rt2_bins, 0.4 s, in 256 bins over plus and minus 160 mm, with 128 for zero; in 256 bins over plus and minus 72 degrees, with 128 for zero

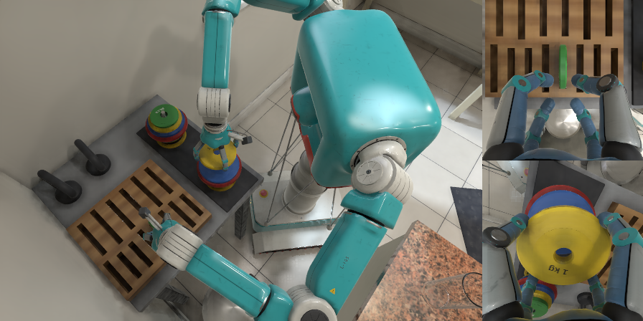R 390 67 924, 2 3 -100, 95 30 3, 104, tips 0 -58 124, 60 0 124, 0 59 124, -57 0 124. L 548 287 891, 33 -37 -87, -11 -93 35, 34, tips 0 24 123, 24 0 123, 0 -24 123, -24 0 123. Base. Camera 382 499 1670, -7 -47 -88, -99 11 2

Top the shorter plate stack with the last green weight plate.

0 125 127 116 126 130 128 76 128 128 128 129 128 128 127 128 128 128 127 128 134 122 107 128 128 128 185 128 128 128 128 128 128 128 128 128 128 128 128 128 128 128
